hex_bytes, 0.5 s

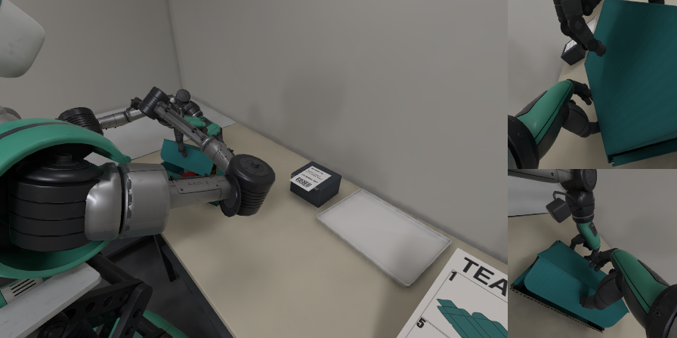R -203 422 740, 4 100 6, 51 -7 86, 63, tips 14 6 124, 24 84 125, 6 84 126, -10 40 66, -21 39 59. L -167 518 859, 6 100 -3, -88 7 46, 43, tips 15 -18 125, 24 -76 125, 6 -76 126, -10 -41 66, -22 -39 60. Base. Camera 576, -1 57 82, 100 2 0

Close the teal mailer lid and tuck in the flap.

80683681C7BC7FF80189A80D8208058008008008008008008008008008008008008008008008008008008D0800800800800800800800800800800800800800800800800800800
